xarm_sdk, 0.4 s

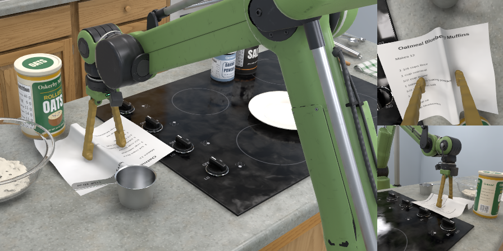R 801 -25 16, 0 0 -100, 0 100 0, 75. Camera -144 594 732, 63 -59 -50, -66 -75 5
arm.set_servo_cartesian([800.5, -24.6, 16.1, -180.0, 0.0, -179.9])
arm.set_gripper_position(665)

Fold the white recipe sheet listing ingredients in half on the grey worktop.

arm.set_servo_cartesian([798.6, -24.8, 12.4, -180.1, 0.0, -180.0])
arm.set_gripper_position(511)
